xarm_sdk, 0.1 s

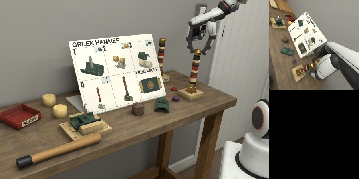R 371 -379 232, 0 0 -100, 100 3 0, 19, tips 21 36 176, 23 90 178, 9 63 92, -14 60 82, -31 59 75. Base. Camera 242 878 561, 28 -87 -41, -94 -34 7
arm.set_servo_cartesian([370.6, -378.9, 232.3, -180.0, 0.1, 91.8])
arm.set_gripper_position(118)
arm.move_thumb(21.2, 36.1, 176.2)
arm.move_index(22.9, 89.7, 178.2)
arm.move_middle(9.2, 63.0, 91.9)
arm.move_ring(-13.9, 59.9, 82.5)
arm.move_little(-31.1, 58.7, 74.5)
base.move(0.0, 0.0, 0.0)

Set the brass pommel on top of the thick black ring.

arm.set_servo_cartesian([370.7, -378.9, 232.3, -180.0, 0.1, 91.8])
arm.set_gripper_position(99)
arm.move_thumb(5.2, 39.1, 176.2)
arm.move_index(37.9, 86.7, 178.2)
arm.move_middle(9.2, 62.3, 94.5)
arm.move_ring(-13.9, 59.9, 85.5)
arm.move_little(-30.2, 58.6, 75.6)
